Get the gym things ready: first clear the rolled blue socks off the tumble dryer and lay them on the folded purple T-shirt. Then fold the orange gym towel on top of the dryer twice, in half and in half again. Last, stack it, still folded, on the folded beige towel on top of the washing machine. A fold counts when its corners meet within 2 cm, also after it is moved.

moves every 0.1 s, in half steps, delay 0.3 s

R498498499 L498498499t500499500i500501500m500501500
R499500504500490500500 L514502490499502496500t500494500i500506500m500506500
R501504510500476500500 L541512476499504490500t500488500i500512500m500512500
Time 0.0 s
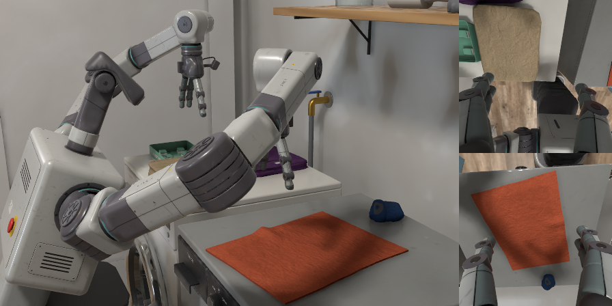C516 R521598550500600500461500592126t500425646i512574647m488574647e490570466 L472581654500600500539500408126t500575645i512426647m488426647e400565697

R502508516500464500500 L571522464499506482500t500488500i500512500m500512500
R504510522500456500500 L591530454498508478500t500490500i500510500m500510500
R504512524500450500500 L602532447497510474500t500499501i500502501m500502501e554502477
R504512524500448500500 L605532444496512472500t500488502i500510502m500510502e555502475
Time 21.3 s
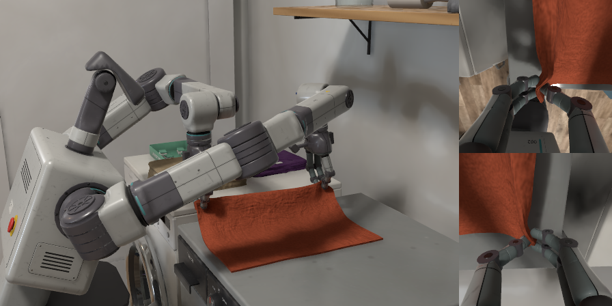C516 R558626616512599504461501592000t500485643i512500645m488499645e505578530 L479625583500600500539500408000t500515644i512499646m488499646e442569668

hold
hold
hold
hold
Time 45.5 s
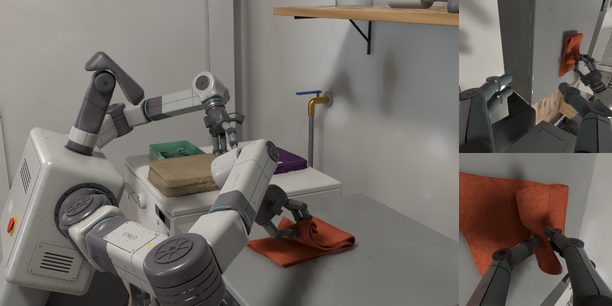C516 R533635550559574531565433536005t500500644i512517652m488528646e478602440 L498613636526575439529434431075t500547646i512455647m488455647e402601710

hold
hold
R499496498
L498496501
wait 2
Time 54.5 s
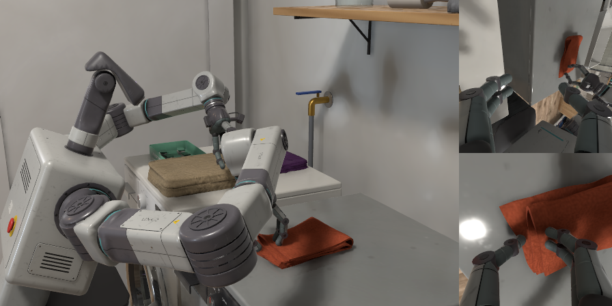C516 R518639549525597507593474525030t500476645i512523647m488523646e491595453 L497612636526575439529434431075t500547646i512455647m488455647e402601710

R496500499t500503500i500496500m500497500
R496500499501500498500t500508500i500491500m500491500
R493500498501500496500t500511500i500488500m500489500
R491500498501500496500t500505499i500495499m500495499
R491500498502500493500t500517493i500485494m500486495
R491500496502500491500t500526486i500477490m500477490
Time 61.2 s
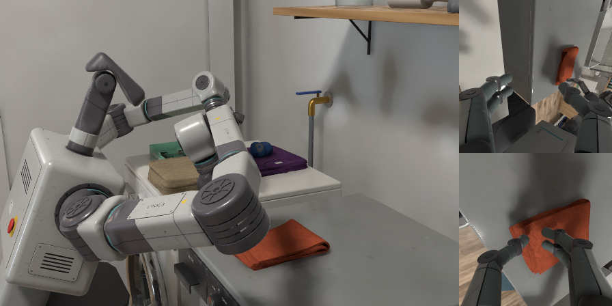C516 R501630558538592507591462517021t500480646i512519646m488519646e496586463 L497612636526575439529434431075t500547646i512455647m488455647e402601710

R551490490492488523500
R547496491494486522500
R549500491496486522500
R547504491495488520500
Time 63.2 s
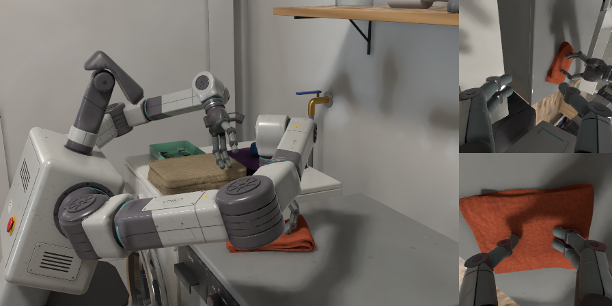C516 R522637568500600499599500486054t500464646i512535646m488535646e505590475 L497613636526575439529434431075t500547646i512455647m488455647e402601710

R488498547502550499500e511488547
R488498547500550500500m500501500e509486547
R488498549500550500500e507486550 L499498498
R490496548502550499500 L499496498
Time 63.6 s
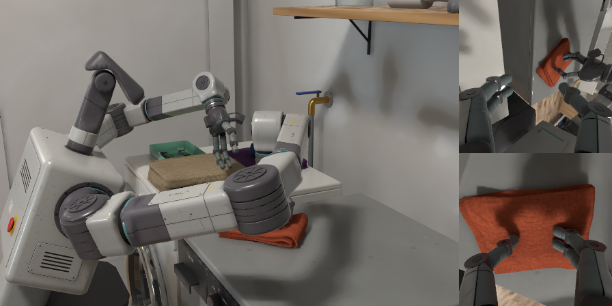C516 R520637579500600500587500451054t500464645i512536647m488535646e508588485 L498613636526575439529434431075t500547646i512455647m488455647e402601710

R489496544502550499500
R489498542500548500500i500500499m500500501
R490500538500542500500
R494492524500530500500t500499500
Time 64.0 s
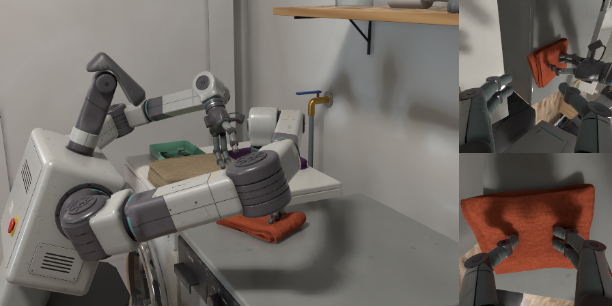C516 R518637590500600499563499422055t500464645i512536647m488536646e509585495 L498613636526575439529434431075t500547646i512455647m488455647e402601710

R498468507m500499500
R503446489502504499500 L500500492
R508434467 L507512479502500501500
R511434443 L517528464505500503500
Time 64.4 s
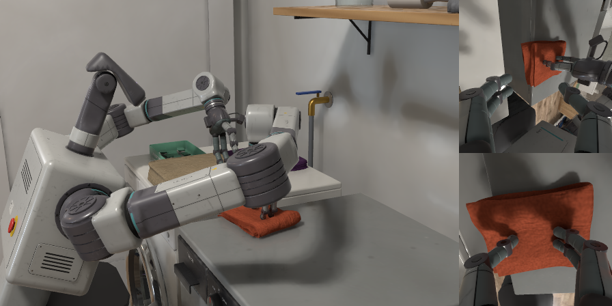C516 R517636597500600499539499408056t500463645i512536646m488536647e510583503 L498613636526575439529434431075t500547646i512455647m488455647e402601710

R516446413t500501500e486492433 L524536452507500502500
R521456388e480498410 L529542446509500504500
R523458378 L528544445509500504500
R521462380 L526542449509500504500
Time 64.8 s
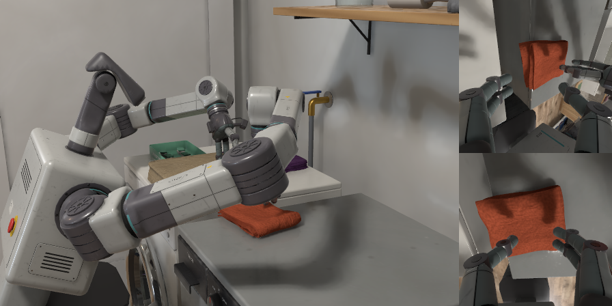C516 R519623588500600500539500408056t500463645i512536646m488536647e508580498 L500617631525576441530435430075t500547646i512455647m488455647e405601709

R519462387 L522532459507500502500
R516466398e471512433 L515522471504500501500
R511474420 L505510486
R507480448 L499500496
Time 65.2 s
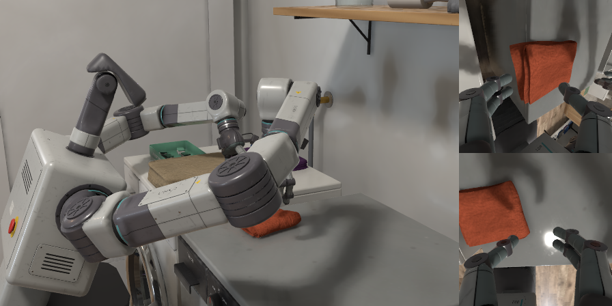C516 R524614560500600500539500408055t500464645i512536646m488536647e500582472 L507628619522581446531442425075t500547646i512455647m488455647e418601703

R504490476
hold
hold
R496498501
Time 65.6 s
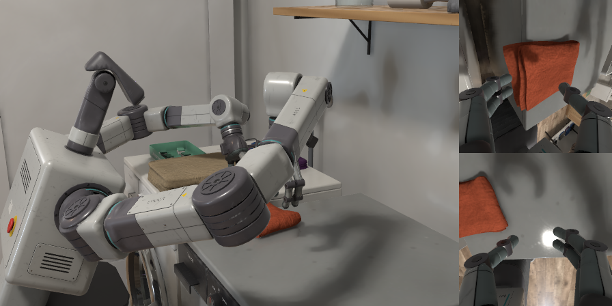C516 R527610547500600500539500408055t500464645i512536646m488536647e496584464 L508630617522582447532442425075t500547646i512455647m488455647e420601702

L496500501502500499500
L494514500
L493526498
L491534496
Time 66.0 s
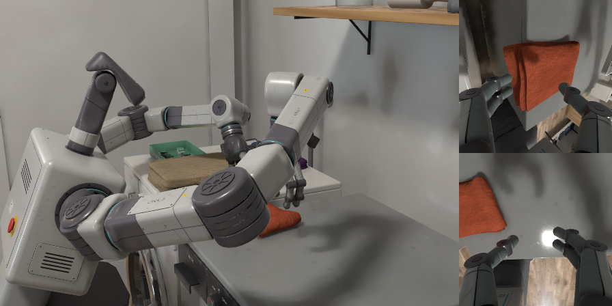C516 R527610547500600500539500408055t500464645i512536646m488536647e496584464 L508630617522582447532443424075t500547646i512455647m488455647e420601702

R498496501 L491534496
L491532498
L491532496e497510503
L491530498
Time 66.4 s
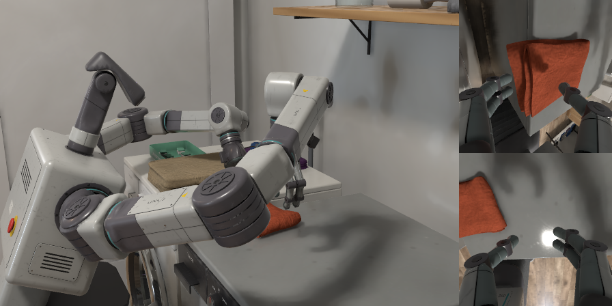C516 R527610547500600500539500408055t500464645i512536646m488536647e496584464 L507636617522582447532443424075t500547646i512455647m488455647e419603703

L493524498
L495514497
hold
hold
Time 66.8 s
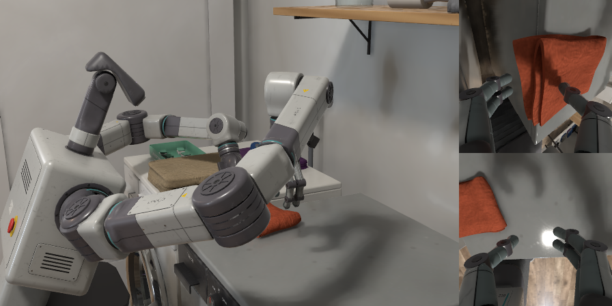C516 R527610547500600500539500408055t500464645i512536646m488536647e496584464 L506643616522582447532443424075t500547646i512455647m488455647e418605704

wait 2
L498498501t500499500
Lt500498500i500502500m500502500
L498498499498500499500t500495500i500505500m500505500
L498500499493498498500
L498500499493498498500t500495500i500505500m500505500
L498498501495500497500t500495500i500505500m500505500
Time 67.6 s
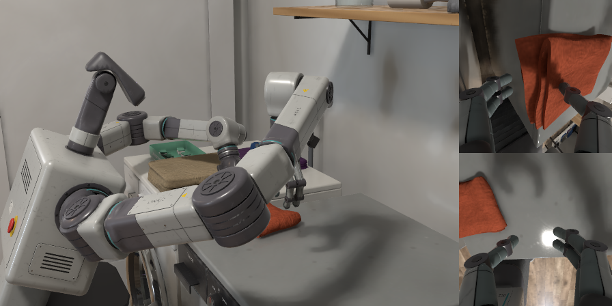C516 R527610547500600500539500408055t500464645i512536646m488536647e496584464 L505645616522582447531443424074t500547645i512455647m488455647e418606704

L498494501i500505500m500505500
L498494499498500499500t500495500i500505500m500505500
L498494499498500499500t500495500i500505500m500505500
L498496501498500499500t500495500i500505500m500505500
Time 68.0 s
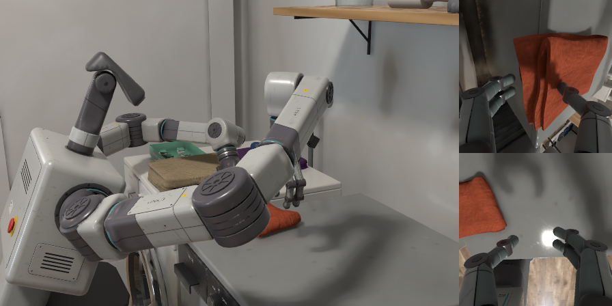C516 R527610547500600500539500408055t500464645i512536646m488536647e496584464 L505645616524579444531439427066t500544646i512460647m488460647e416608705

L498496501498500499500t500495500i500505500m500505500
L498494499498500499500t500495500i500505500m500505500
Lt500495500i500505500m500505500
L498494501498500499500t500495500i500505500m500505500
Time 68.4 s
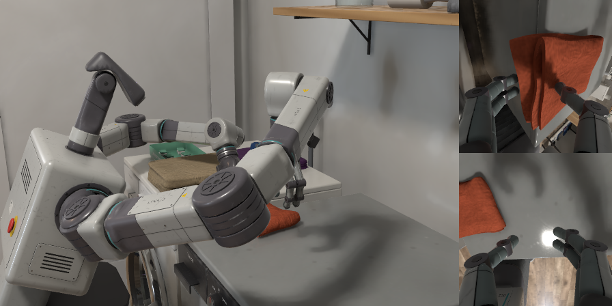C516 R527610547500600500539500408055t500464645i512536646m488536647e496584464 L506644615525578442530437428057t500540646i512466647m488466647e416608705

L498494501t500495500i500505500m500505500
L498494501t500495500i500505500m500505500
L498492499498500499500t500494500i500505500m500505500
L498492501t500494500i500506500m500505500
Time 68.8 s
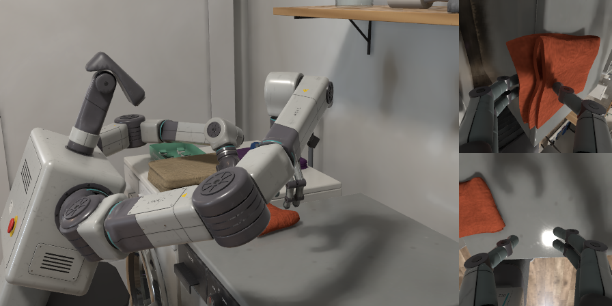C516 R527610547500600500539500408055t500464645i512536646m488536647e496584464 L506643615525577441530436430046t500535646i512472647m488472647e415609705

L498492501t500494500i500506500m500505500
L498492501t500494500i500506500m500505500
L498492501t500493500i500506500m500505500
L498492501498500499500t500493500i500506500m500505500
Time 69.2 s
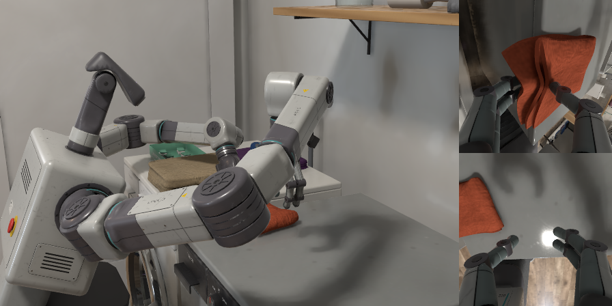C516 R527610547500600500539500408055t500464645i512536646m488536647e496584464 L506642615526576440530435430037t500531646i512476647m488477647e415609706

Lt500493499i500506499m500505500
L498494499t500492499i500507499m500506500
L498492499t500492499i500506500m500506500
L498492501498500501500i500506499m500506499
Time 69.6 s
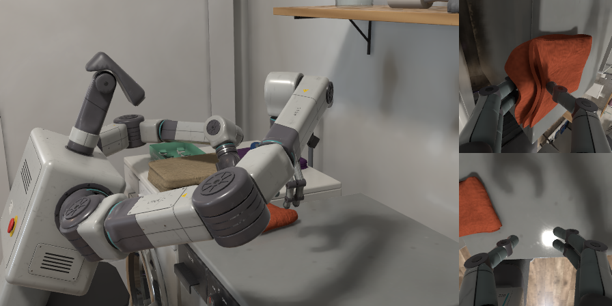C516 R527610547500600500539500408055t500464645i512536646m488536647e496584464 L506641615526575439529434431026t500525646i512482647m488483647e414609706

Lt500498499i500506499m500506499
L496496501i500507499m500507499
L497478503497500497500
L495452505490500494500i500506500m500506500
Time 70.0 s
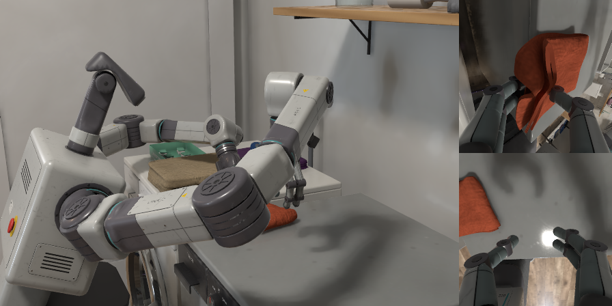C516 R527610547500600500539500408055t500464645i512536646m488536647e496584464 L506640615526574439529433432016t500521647i512488647m488488647e414609706

L494432508486500494500t500497499i500506500m500506500
L492420510484500494500i500507499m500506499
L492416510484500494500i500508499m500507499e489490505
L492418508483502492500t500487496i500509496m500508496
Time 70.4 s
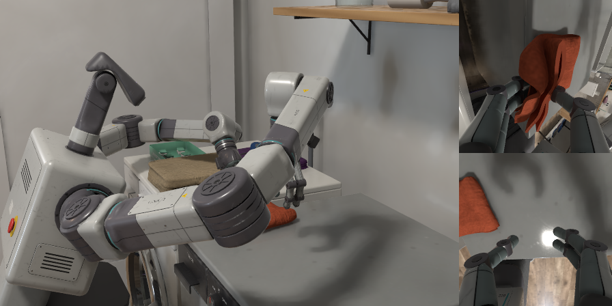C516 R527610547500600500539500408055t500464645i512536646m488536647e496584464 L505636616527572436528431434014t500523647i512491647m488492647e413609706

L494426508486500494500t500475490i500517491m500516491
L496438507488500495500t500464482i500524485m500523486
L495462504493500496500
L496484501
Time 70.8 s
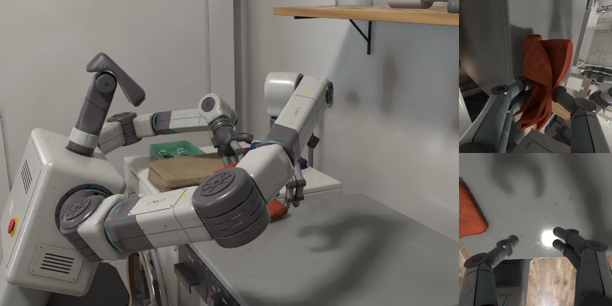C516 R527610547500600500539500408055t500464645i512536646m488536647e496584464 L504617618531561427524421443011t500524647i512495647m488497647e409607708

L498496501i500523487
hold
hold
hold
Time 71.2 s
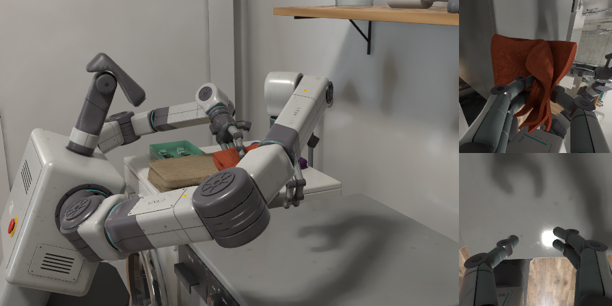C516 R527610547500600500539500408055t500464645i512536646m488536647e496584464 L504610619532558425522418447008t500522646i512496646m488498646e408607708

L498498499
hold
L498498499
hold
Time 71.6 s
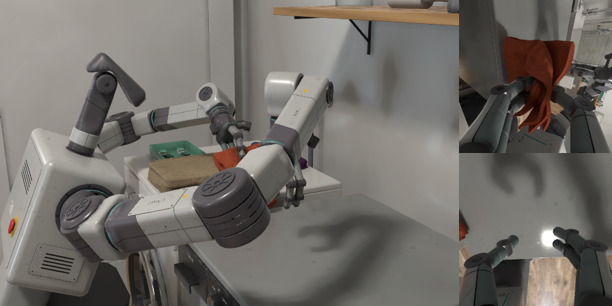C516 R527610547500600500539500408055t500464645i512536646m488536647e496584464 L504610619532558425522418447008t500522646i512496646m488498646e408607708

hold
hold
hold
hold
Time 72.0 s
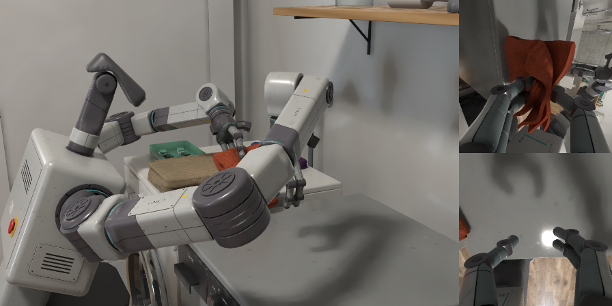C516 R527610547500600500539500408055t500464645i512536646m488536647e496584464 L504610619532558425522418447008t500522646i512496646m488498646e408607708

hold
hold
hold
hold
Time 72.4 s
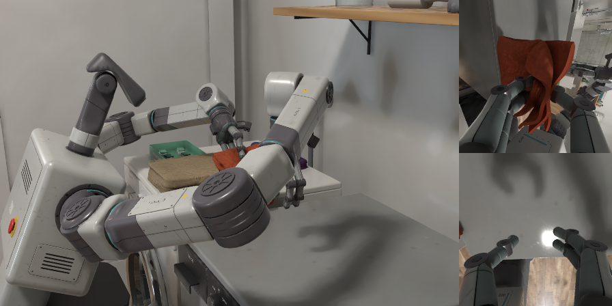C516 R527610547500600500539500408055t500464645i512536646m488536647e496584464 L504610619532558425522418447008t500522646i512496646m488498646e408607708

hold
hold
hold
hold
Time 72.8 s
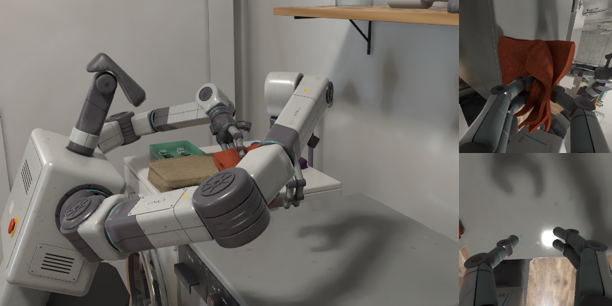C516 R527610547500600500539500408055t500464645i512536646m488536647e496584464 L504610619532558425522418447008t500522646i512496646m488498646e408607708

hold
hold
hold
hold
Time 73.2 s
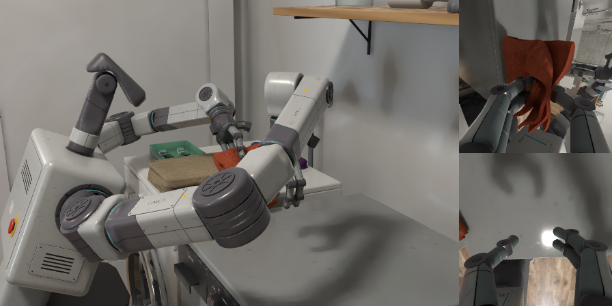C516 R527610547500600500539500408055t500464645i512536646m488536647e496584464 L504610619532558425522418447008t500522646i512496646m488498646e408607708

hold
hold
hold
hold
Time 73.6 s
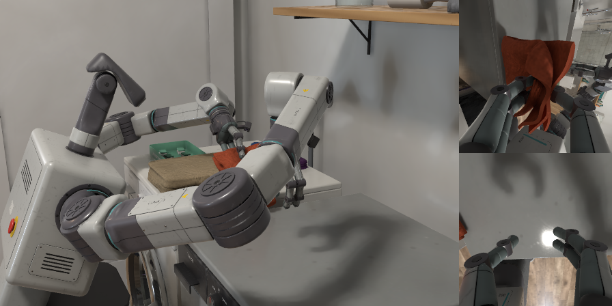C516 R527610547500600500539500408055t500464645i512536646m488536647e496584464 L504610619532558425522418447008t500522646i512496646m488498646e408607708

hold
hold
hold
hold
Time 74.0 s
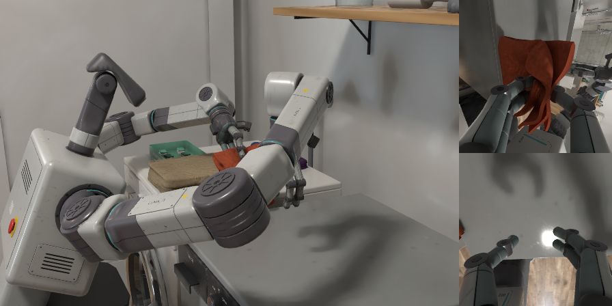C516 R527610547500600500539500408055t500464645i512536646m488536647e496584464 L504610619532558425522418447008t500522646i512496646m488498646e408607708

hold
hold
hold
hold
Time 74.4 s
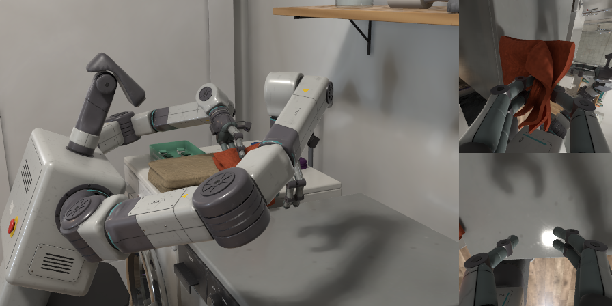C516 R527610547500600500539500408055t500464645i512536646m488536647e496584464 L504610619532558425522418447008t500522646i512496646m488498646e408607708

hold
hold
hold
L482496524
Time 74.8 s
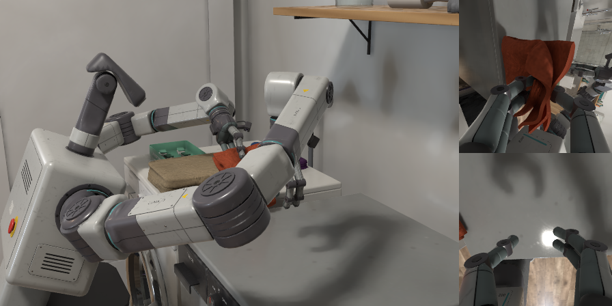C516 R527610547500600500539500408055t500464645i512536646m488536647e496584464 L504610619532558425522418447008t500522646i512496646m488498646e408607708

L464496551
L450494576e432508518
L444492590e422506517
L441492595e419508514
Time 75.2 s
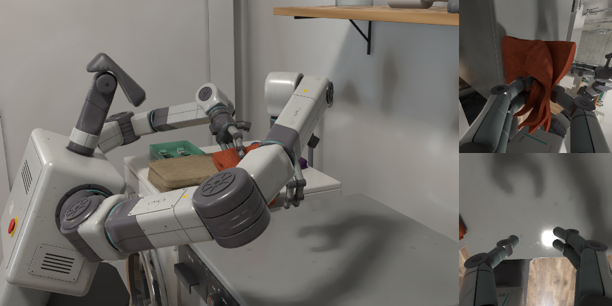C516 R527610547500600500539500408055t500464645i512536646m488536647e496584464 L503610620532558425523418447008t500522646i512496646m488498646e406608709

L442496592500500500500e422508509
L443498594
L444500592498500501500
L450508584
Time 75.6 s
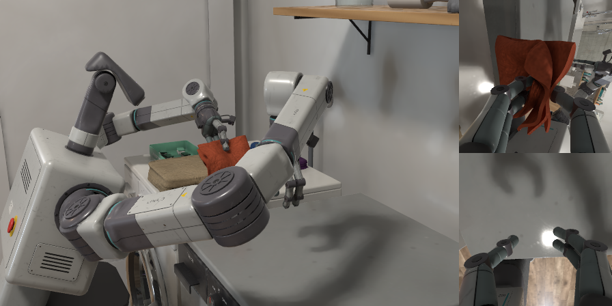C516 R526610547500600500539500408055t500464645i512536646m488536647e496584464 L491609639533557425522418447008t500522646i512496646m488498646e389609713

L457514576500500500500
L463522568
L468526565
L470530566
